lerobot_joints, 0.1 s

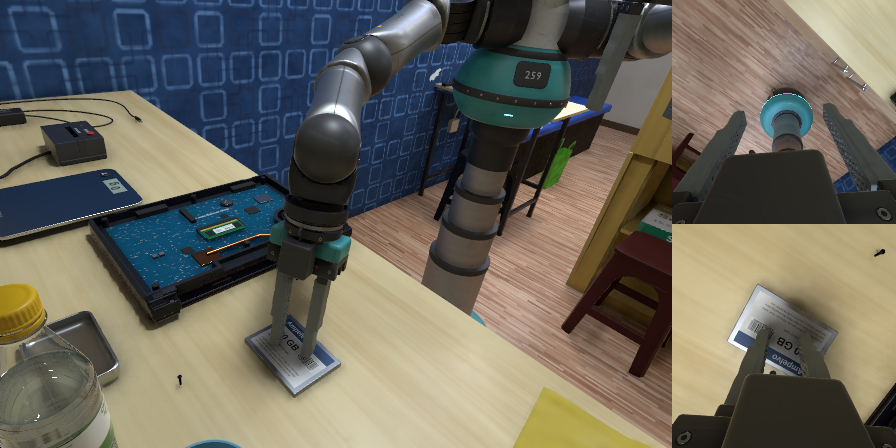R joints 69 36 -64 37 65 -72 19, 576 -382 22, 22 -8 -97, -34 -94 0, 30. L joints 103 8 -73 69 96 -112 65, 434 -22 303, 0 0 -100, 0 -100 0, 80. Torso joints 281. Camera 923 -352 398, -85 1 -52, -5 99 10
{"right_j1.pos": 69.5, "right_j2.pos": 36.0, "right_j3.pos": -63.6, "right_j4.pos": 37.3, "right_j5.pos": 64.6, "right_j6.pos": -72.1, "right_j7.pos": 19.1, "right_grip.pos": 37, "left_j1.pos": 103.3, "left_j2.pos": 7.5, "left_j3.pos": -73.1, "left_j4.pos": 69.0, "left_j5.pos": 96.3, "left_j6.pos": -111.9, "left_j7.pos": 64.6, "left_grip.pos": 100, "t1.pos": 281.0}

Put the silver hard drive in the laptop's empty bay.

{"right_j1.pos": 67.7, "right_j2.pos": 38.1, "right_j3.pos": -63.4, "right_j4.pos": 42.0, "right_j5.pos": 64.4, "right_j6.pos": -72.1, "right_j7.pos": 21.6, "right_grip.pos": 37, "left_j1.pos": 103.3, "left_j2.pos": 7.4, "left_j3.pos": -73.2, "left_j4.pos": 68.8, "left_j5.pos": 96.2, "left_j6.pos": -111.9, "left_j7.pos": 64.6, "left_grip.pos": 100, "t1.pos": 281.0}
